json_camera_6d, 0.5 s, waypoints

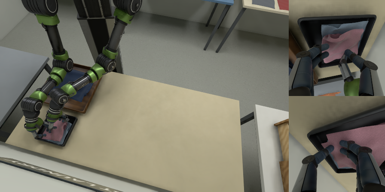R -634 237 966, 10 62 78, 47 -72 51, 13, tips 0 -16 145, 12 15 146, -12 14 147. L -546 175 950, -27 55 79, -34 71 -61, 39, tips 0 29 145, 12 -27 147, -12 -28 147. Base. Camera 1016, 3 -47 -88
{"right": {"position": [-0.634, 0.237, 0.966], "rotation": [-0.879, -0.314, 0.358, 0.466, -0.721, 0.513], "gripper": 0.013, "thumb": [0.000, -0.016, 0.145], "index": [0.012, 0.015, 0.146], "middle": [-0.012, 0.014, 0.147]}, "left": {"position": [-0.546, 0.175, 0.950], "rotation": [0.901, 0.434, 0.003, -0.342, 0.715, -0.610], "gripper": 0.039, "thumb": [0.000, 0.029, 0.145], "index": [0.012, -0.027, 0.147], "middle": [-0.012, -0.028, 0.147]}, "base": [0.000, 0.000, 0.000]}

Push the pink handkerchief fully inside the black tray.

{"right": {"position": [-0.634, 0.238, 0.965], "rotation": [-0.880, -0.319, 0.352, 0.466, -0.725, 0.508], "gripper": 0.013, "thumb": [0.000, -0.016, 0.145], "index": [0.012, 0.016, 0.147], "middle": [-0.012, 0.015, 0.147]}, "left": {"position": [-0.549, 0.190, 0.967], "rotation": [0.901, 0.434, 0.003, -0.342, 0.715, -0.610], "gripper": 0.039, "thumb": [0.000, 0.029, 0.145], "index": [0.012, -0.027, 0.147], "middle": [-0.012, -0.028, 0.147]}, "base": [0.000, 0.000, 0.000]}
